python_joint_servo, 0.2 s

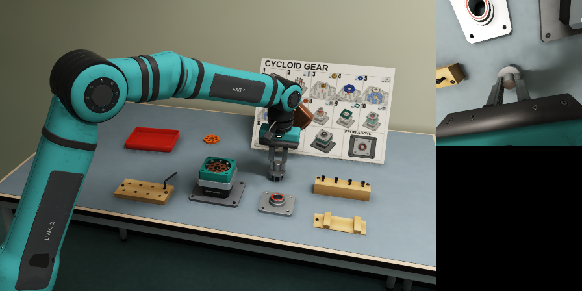R joints 44 22 89 0 69 -38, 636 -555 48, -1 0 -100, 11 99 0, 23. Camera -499 -557 749, 86 14 -49, 15 -99 -1
arm.servo_j([0.766, 0.391, 1.547, -0.002, 1.204, -0.657])
arm.gripper.move(0.023)

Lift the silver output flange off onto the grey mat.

arm.servo_j([0.766, 0.393, 1.551, -0.002, 1.198, -0.657])
arm.gripper.move(0.009)
